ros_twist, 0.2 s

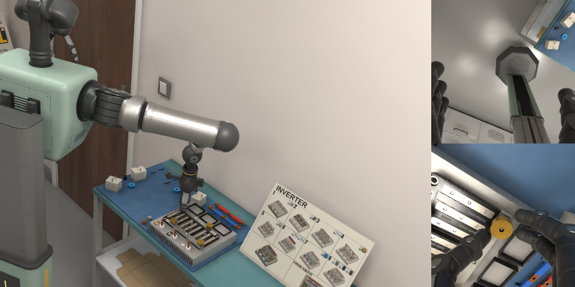R 373 -411 89, -1 0 -100, 98 19 -1, 28, tips 0 -23 145, 23 22 146, 0 22 146, -23 99 132. L 438 209 547, 0 0 -100, 0 -100 0, 126, tips 0 76 145, 23 -74 147, 0 -74 147, -23 -74 147. Base. Camera -1084 -878 1239, 84 22 -49, 33 -93 14

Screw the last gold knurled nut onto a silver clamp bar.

right_twist: {linear: {x: 0.010, y: 0.008, z: -0.003}, angular: {x: 0.00, y: 0.01, z: 1.61}}
right_gripper: {position: 0.026}
right_thumb: {thumb_x: 0.000, thumb_y: 0.000, thumb_z: 0.000}
right_index: {index_x: 0.000, index_y: 0.000, index_z: 0.000}
right_middle: {middle_x: 0.000, middle_y: 0.000, middle_z: 0.000}
right_ring: {ring_x: 0.000, ring_y: 0.000, ring_z: 0.000}
left_twist: {linear: {x: 0.000, y: 0.000, z: 0.000}, angular: {x: 0.00, y: 0.00, z: 0.00}}
left_gripper: {position: 0.126}
left_thumb: {thumb_x: 0.000, thumb_y: 0.000, thumb_z: 0.000}
left_index: {index_x: 0.000, index_y: 0.000, index_z: 0.000}
left_middle: {middle_x: 0.000, middle_y: 0.000, middle_z: 0.000}
left_ring: {ring_x: 0.000, ring_y: 0.000, ring_z: 0.000}
cmd_vel: {linear: {x: 0.000, y: 0.000}, angular: {z: 0.00}}
